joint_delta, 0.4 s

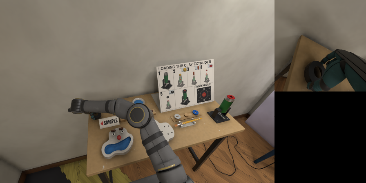R joints -3 67 63 66 -95 81 100, 578 251 23, 0 0 -100, 85 -53 0, 33, tips 13 7 105, 12 70 105, 5 37 56. Torso joints 456. Base. Camera 22 137 638, 74 -20 -64, -27 -96 0

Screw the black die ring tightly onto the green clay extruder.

R501495502499504503495485t501518498i501483498m500501497 B500500500
